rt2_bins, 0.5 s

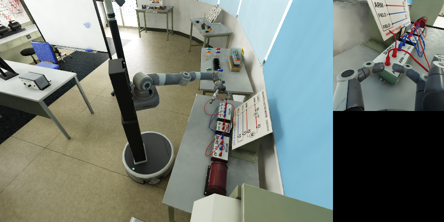R 777 -52 91, -4 -94 -35, -100 3 2, 18, tips 0 -22 158, 30 119 162, 0 19 160, -30 123 158. Base. Camera -4 -1008 1062, 16 70 -70, 97 -25 -3

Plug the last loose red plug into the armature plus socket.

0 129 141 147 174 124 114 223 128 128 128 128 130 126 128 128 128 128 128 127 128 128 128
